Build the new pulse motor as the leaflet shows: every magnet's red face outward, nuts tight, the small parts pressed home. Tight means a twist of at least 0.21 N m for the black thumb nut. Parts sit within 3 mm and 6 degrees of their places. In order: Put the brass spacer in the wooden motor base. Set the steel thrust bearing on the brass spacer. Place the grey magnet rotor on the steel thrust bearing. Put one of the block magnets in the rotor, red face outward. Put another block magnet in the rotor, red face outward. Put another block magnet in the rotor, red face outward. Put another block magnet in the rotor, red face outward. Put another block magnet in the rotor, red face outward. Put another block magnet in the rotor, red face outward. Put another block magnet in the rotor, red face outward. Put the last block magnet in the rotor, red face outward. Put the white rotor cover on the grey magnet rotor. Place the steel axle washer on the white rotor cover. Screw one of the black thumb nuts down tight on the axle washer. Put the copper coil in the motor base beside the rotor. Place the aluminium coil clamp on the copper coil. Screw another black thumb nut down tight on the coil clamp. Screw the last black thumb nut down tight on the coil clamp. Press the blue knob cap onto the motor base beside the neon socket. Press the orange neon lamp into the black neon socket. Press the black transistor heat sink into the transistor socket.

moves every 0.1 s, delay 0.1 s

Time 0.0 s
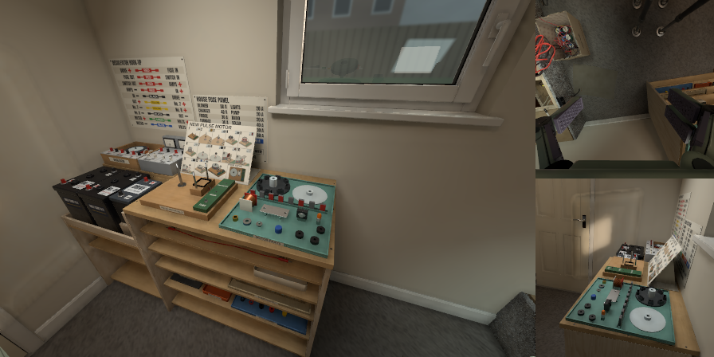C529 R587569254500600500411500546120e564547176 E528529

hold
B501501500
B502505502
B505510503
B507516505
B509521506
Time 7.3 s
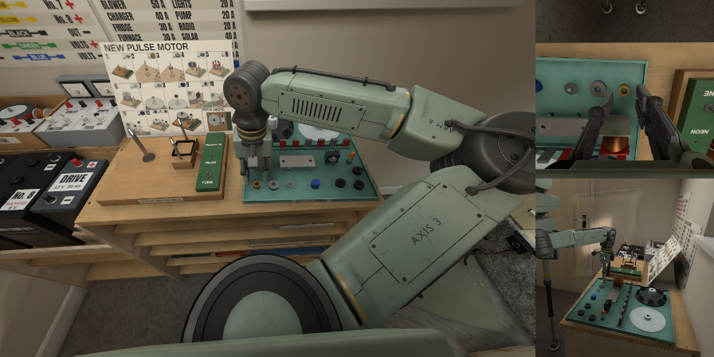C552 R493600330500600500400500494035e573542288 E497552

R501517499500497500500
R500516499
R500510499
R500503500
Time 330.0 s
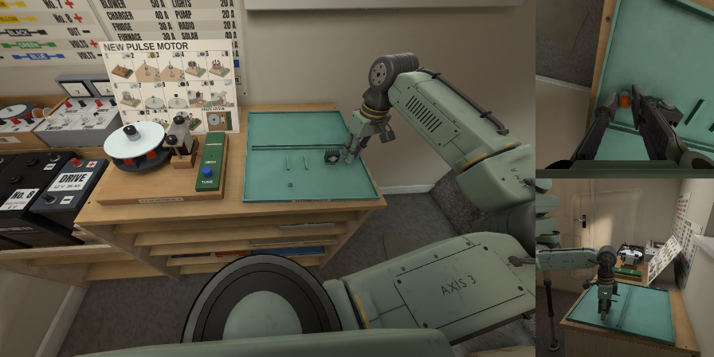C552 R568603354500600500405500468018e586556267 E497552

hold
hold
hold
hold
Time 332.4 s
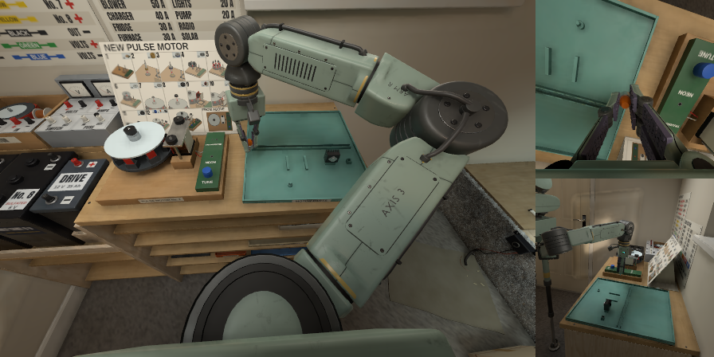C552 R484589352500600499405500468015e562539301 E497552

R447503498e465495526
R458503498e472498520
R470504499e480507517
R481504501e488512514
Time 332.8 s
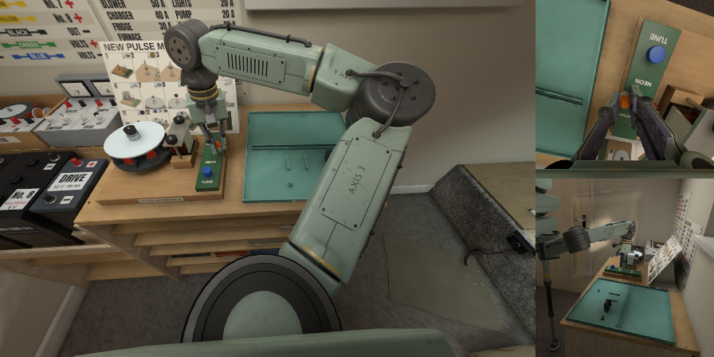C552 R463590351501600500405500468015e546538314 E497552

R489505501e492512510
R493504500e496508506
R495503499
hold
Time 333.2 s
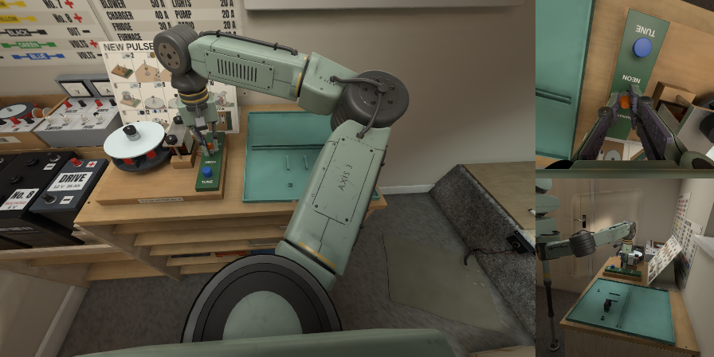C552 R458592351500600500405500469015e542543318 E497552

R500501500
hold
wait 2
R499499499
R498499499
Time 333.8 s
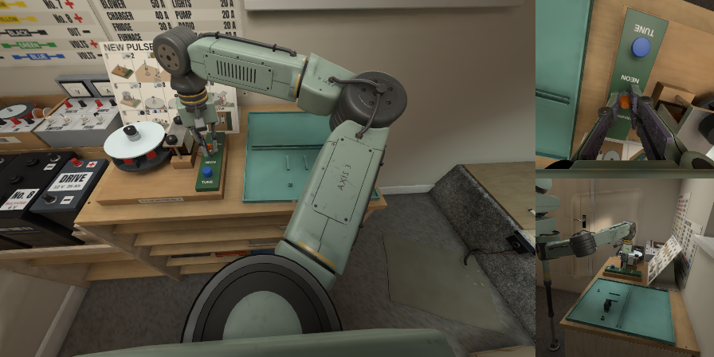C552 R458592351500600500405500469015e542543319 E497552

R498502499
R499505500
R499504500
hold
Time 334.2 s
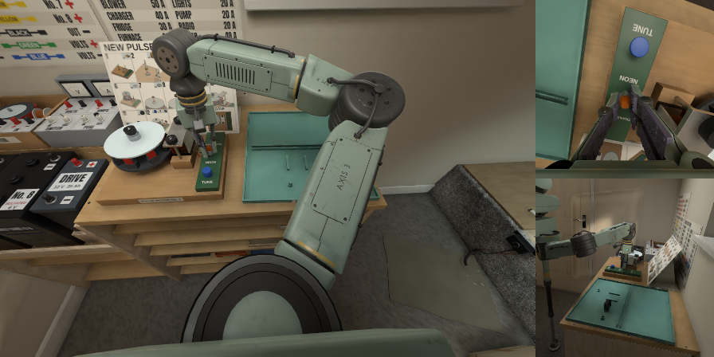C552 R458593350500600500405500468015e542543319 E497552

R500500500
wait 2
R500503500
R500505500
R499507500
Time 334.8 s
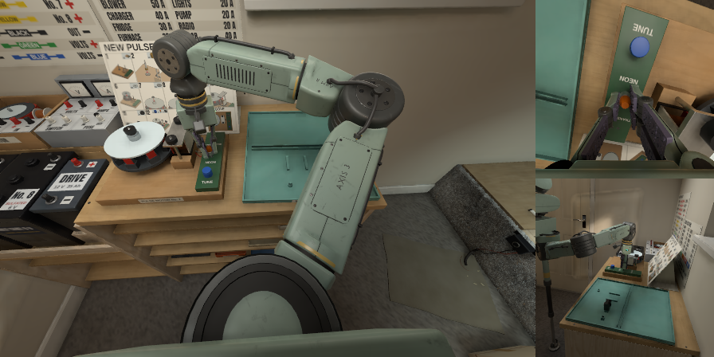C552 R458594351500600500405500468015e542544319 E497552

R499507499
hold
hold
hold
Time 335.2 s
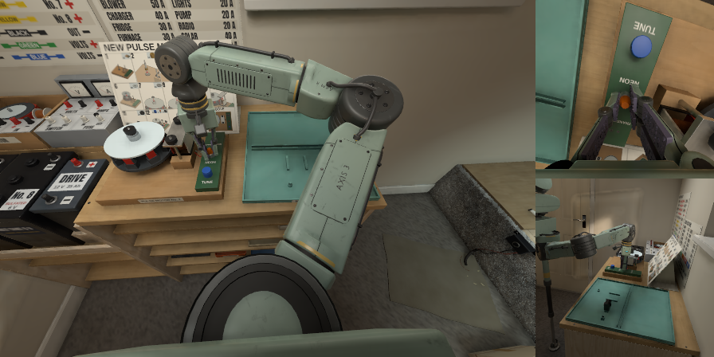C552 R458596350500600500405500468015e542545319 E497552

hold
hold
hold
R499500499
hold
hold
hold
hold
hold
R499499499
R499498499
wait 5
R500500500
hold
hold
hold
R500500500500500500514
R500500500500500500513
hold
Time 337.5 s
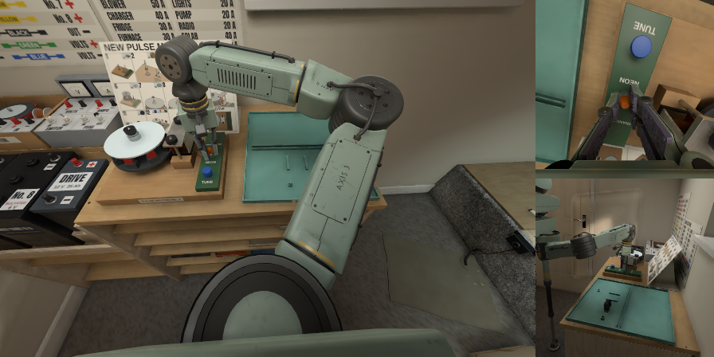C552 R458596350500600500405500468017e542545320 E497552

hold
hold
hold
R500492499
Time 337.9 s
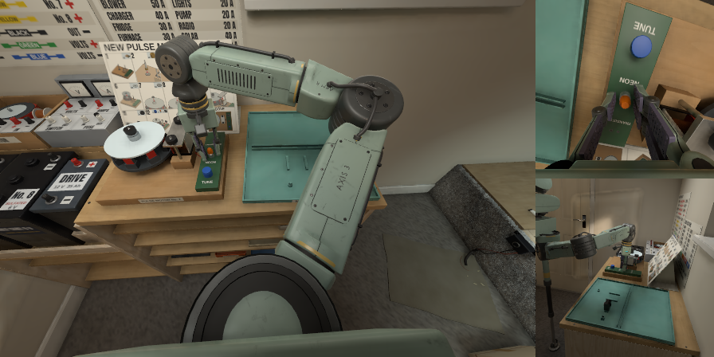C552 R458596350500600500405500468028e542545320 E497552

R500484499
R500474499
R503471499500501500526
R515480500500502500500e508490491
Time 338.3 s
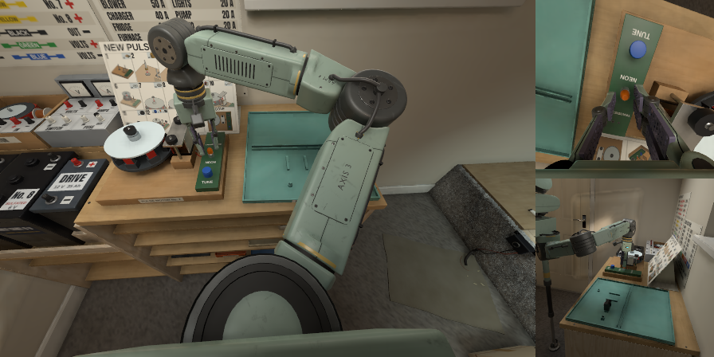C552 R458587350500600500405500469028e541543319 E497552

R529493502500503500500e520497486
R544503502500504500500e533505480
R555507501500505500500e540509474
R560507501500505500500e541510470
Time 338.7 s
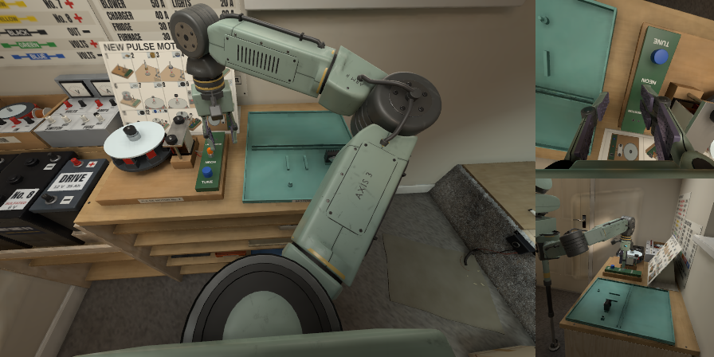C552 R473585350500600500404500474054e550541313 E497552

R559505502499505500500e536509469
R560504501499505499500
R562503499500505499500
R560503500500505499500e528509466
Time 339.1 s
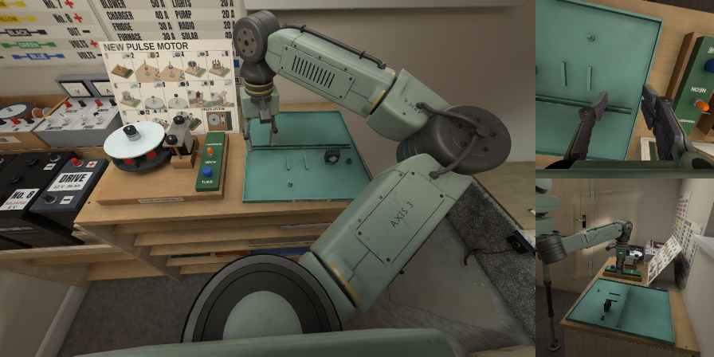C552 R499587351500600500402500481054e567546299 E497552

R560504502500506499500e522494461
R559504502500506499500e518492462
R560504501500505500500e516501467
R558504501500505500500e514507473
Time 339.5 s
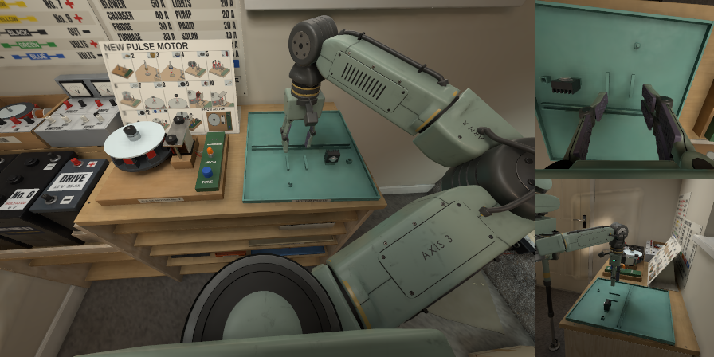C552 R525588351500600500401500489054e578546283 E497552

R553504501500505499500e511507478
R541503502500504499500e507505485
R531502503500503499500e504503491
R520501503
